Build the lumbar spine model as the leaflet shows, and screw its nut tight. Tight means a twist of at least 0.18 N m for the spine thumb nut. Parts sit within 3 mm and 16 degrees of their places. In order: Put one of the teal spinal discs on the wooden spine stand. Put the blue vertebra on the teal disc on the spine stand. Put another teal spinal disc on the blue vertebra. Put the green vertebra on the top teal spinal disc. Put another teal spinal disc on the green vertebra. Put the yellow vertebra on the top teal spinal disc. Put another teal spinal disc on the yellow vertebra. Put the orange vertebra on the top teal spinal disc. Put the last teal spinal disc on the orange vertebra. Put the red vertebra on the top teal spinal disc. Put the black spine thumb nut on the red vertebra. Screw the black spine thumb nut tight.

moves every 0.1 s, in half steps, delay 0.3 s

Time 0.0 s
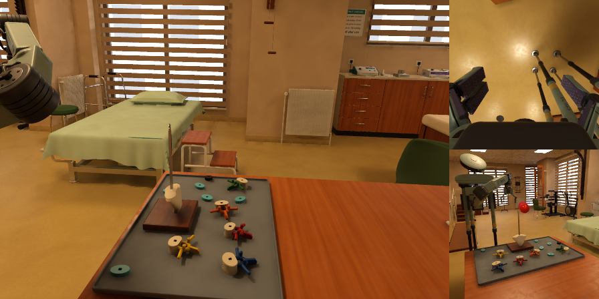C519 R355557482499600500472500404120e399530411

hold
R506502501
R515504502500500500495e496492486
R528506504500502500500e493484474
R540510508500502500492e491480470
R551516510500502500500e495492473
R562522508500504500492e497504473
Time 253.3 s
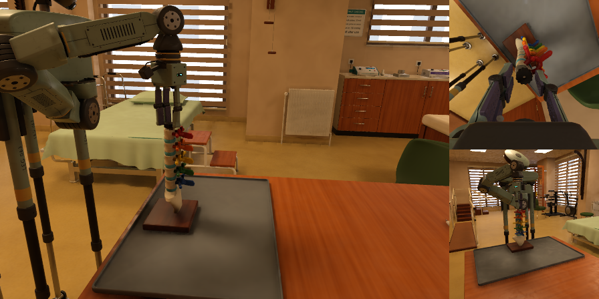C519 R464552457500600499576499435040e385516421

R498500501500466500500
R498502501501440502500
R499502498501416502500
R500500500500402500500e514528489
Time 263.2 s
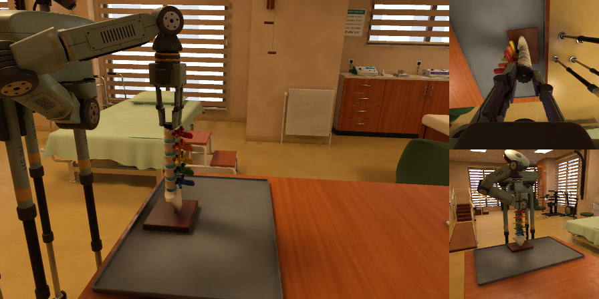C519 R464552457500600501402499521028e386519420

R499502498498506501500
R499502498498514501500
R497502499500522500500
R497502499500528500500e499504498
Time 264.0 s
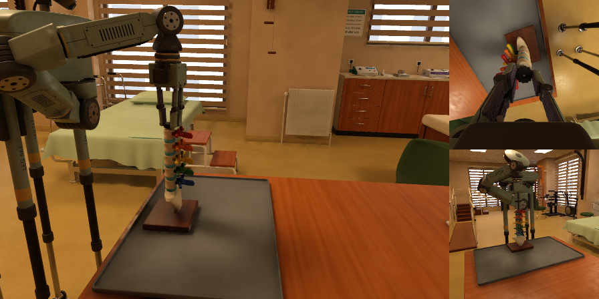C519 R464552457500600500408500540028e385517421

R499502498498526501500e498498501
R499502498500518500500
R499502498500510500500e502506496
Re502506496
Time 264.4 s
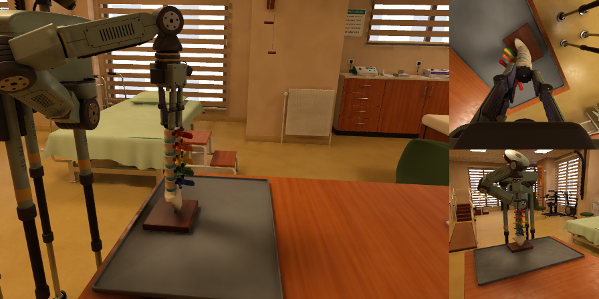C519 R464552457500600501421500561028e385516421

hold
hold
R497502499500506500500
R497502499500514500500
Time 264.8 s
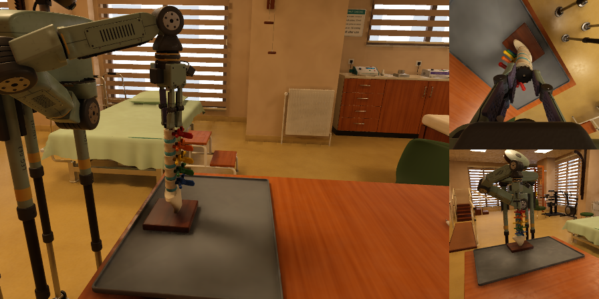C519 R464552457500600501426500568028e385517421

R497502499498522501500e502504499
R499500498498528501500e507514493
R499502498500532500500
R497502499500532500500
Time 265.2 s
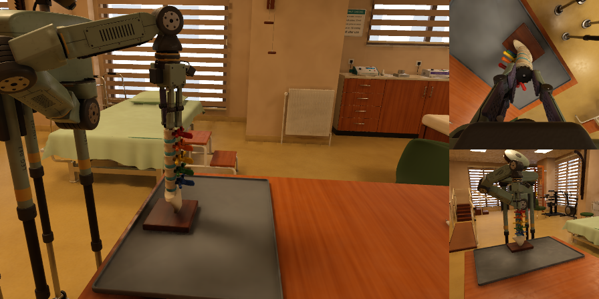C519 R464552457500600501430500571028e385517421

R498502497500532500500
R498502497500530500500e500502500
R499502498498526501500e507512493
R499500498498520501500e508510495
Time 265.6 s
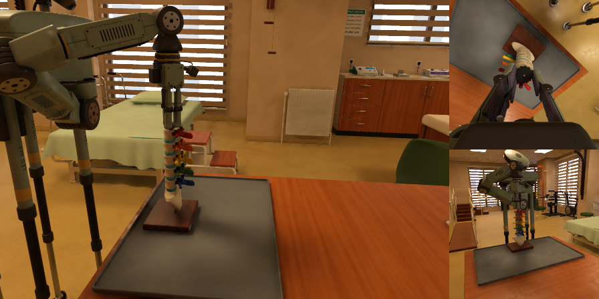C519 R464552457500600501448500586028e385517421

R497500499
hold
hold
R497500499500508500500
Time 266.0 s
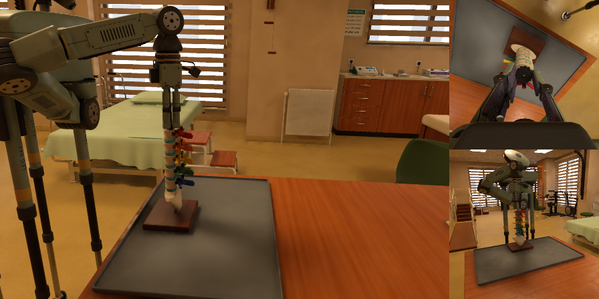C519 R464552457500600500465500594028e386518420

R497500499500516500500
R497502499500522500500
R497502499500528500500e502502499
R499502498498532501500e510514494
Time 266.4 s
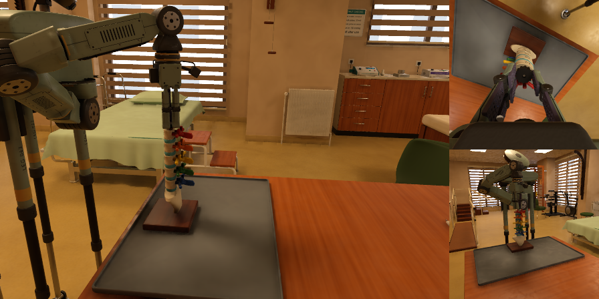C519 R464552457500600500469500595028e385518421

R500502500498532501500
R497502499500534500500
R497502499500532500500
R500500500498526501500e501496502
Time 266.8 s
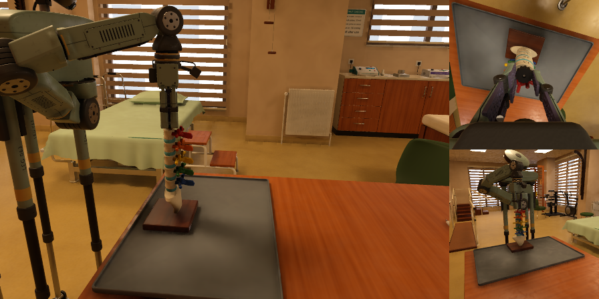C519 R464552457501600500488500599028e386518420

R500500500498520501500
R498500501500512500500e503504498
hold
hold
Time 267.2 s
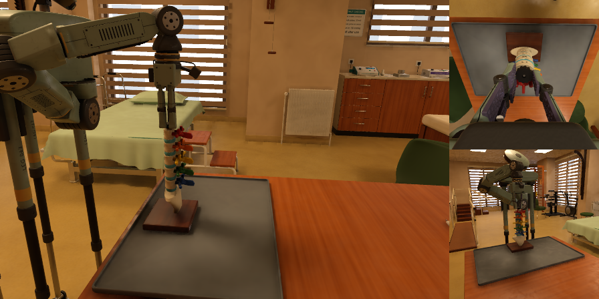C519 R464552457501600500509500600028e385517421

R498500501500506500500
R498500501500512500500
R498500501500520500500e503506498
R498502501500524500500e509516492
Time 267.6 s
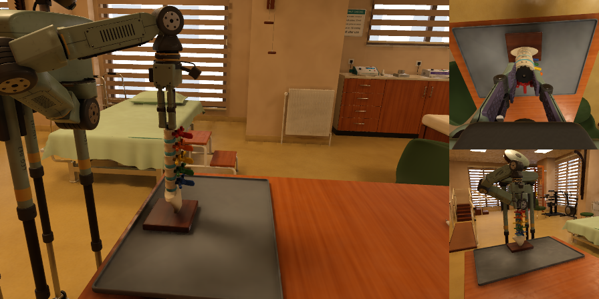C519 R464552457501600500514500599028e385518421

R500502500500526500500
R500502500500526500500
R500502500500522500500
R500502500500516500500
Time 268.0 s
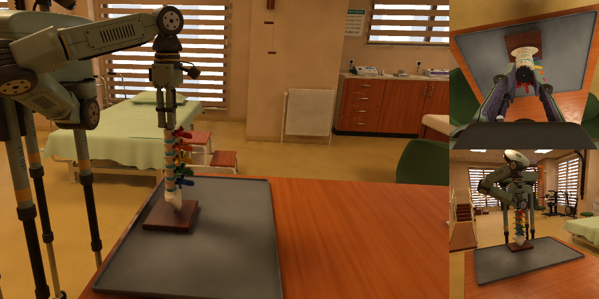C519 R464552457501600500526500597028e386519420

R500502500500510500500
hold
hold
R500502500500504500500
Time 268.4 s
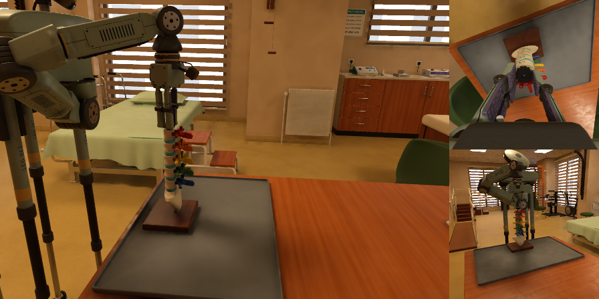C519 R464552457501600500539500592028e385517421

R500504500500506500500
R500504500500508500500
R498504501500508500500
R498502501500508500500
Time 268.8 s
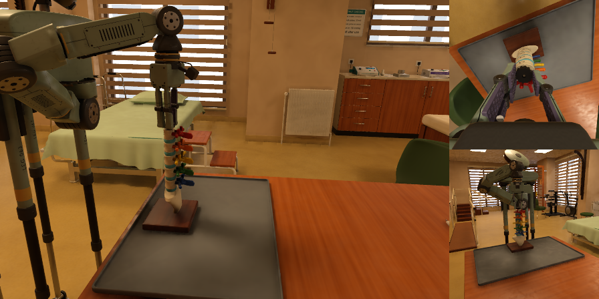C519 R464552456501600500541500591028e385517421

hold
R498502501501506502500
hold
hold
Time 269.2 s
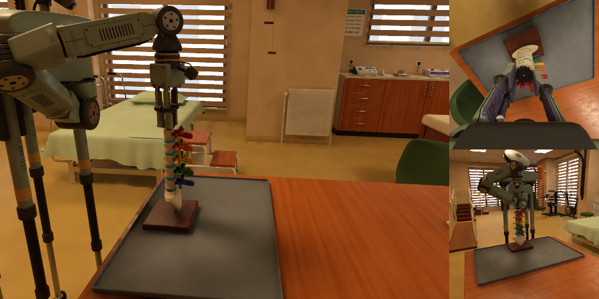C519 R464552456501600500544500590028e384516421

hold
R498500501
hold
hold
R498500501500502500518
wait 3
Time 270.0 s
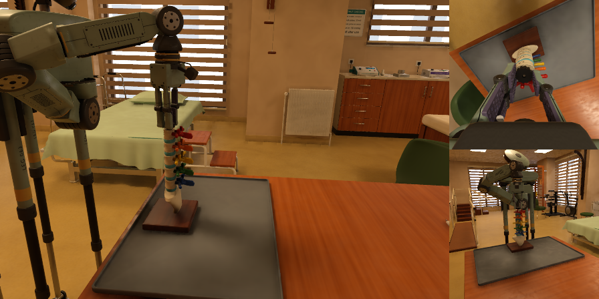C519 R464552456501600500546500589028e384516421

hold
hold
hold
hold
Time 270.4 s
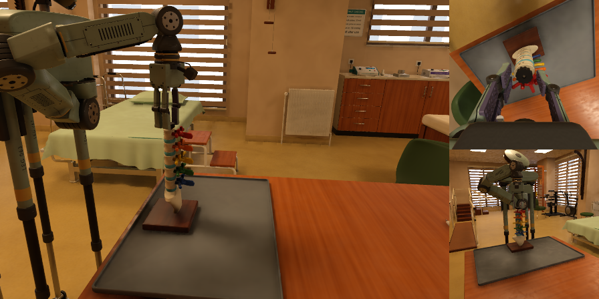C519 R464552457501600500546500589046e384516421

R500490500e510510496
R499480498500500500503e513512494
R502472499e512500500
R502464499500500500504
R499458506
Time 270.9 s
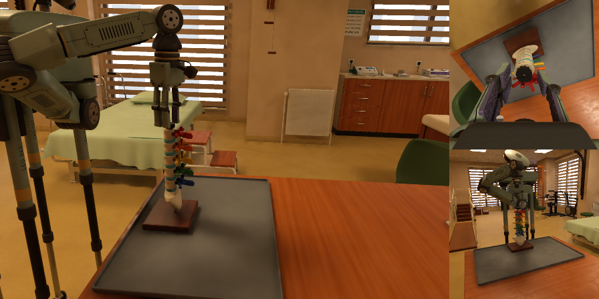C519 R464551457501600500546500589046e385517421

R497456511500500500504e516490507
R492462521e516492507
R487472532500500500504e510488508
R482480539e512494504
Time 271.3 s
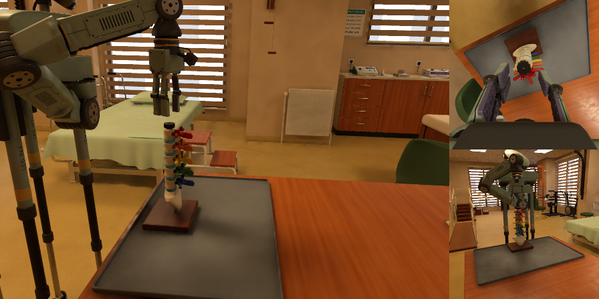C519 R464542457501600500546500589051e387515422

R482488542501500502505e509496504
R482492542e506492506
R480490543500500500505e511498503
R479490542e511496503
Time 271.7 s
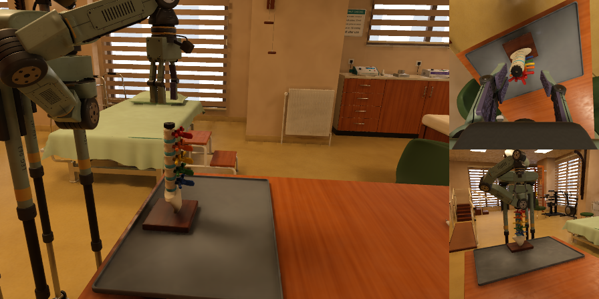C519 R461536465501600500546500589059e389514423

R478492540501500502503
R480492536
R485494533
R490496525e508498502
